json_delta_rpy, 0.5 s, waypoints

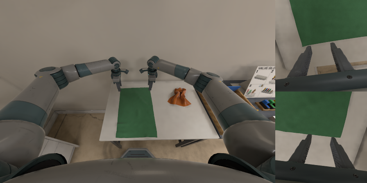R 684 -111 109, 0 0 -100, 100 2 0, 52. L 676 162 105, 0 0 -100, -100 -2 0, 52. Base. Head 0 52. Camera 133 0 747, 61 0 -79, 0 -100 0

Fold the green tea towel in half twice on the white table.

{"right": {"position": {"x": 44.7, "y": -2.2, "z": -69.8}, "rotation": {"roll": 0.0, "pitch": 0.3, "yaw": -0.4}}, "left": {"position": {"x": 41.8, "y": 2.5, "z": -66.6}, "rotation": {"roll": 0.4, "pitch": 0.2, "yaw": 0.0}}, "base": {"forward": 0.1, "left": 0.0, "turn_left": 0.0}, "head": {"pan": 0.1, "tilt": 0.0}}
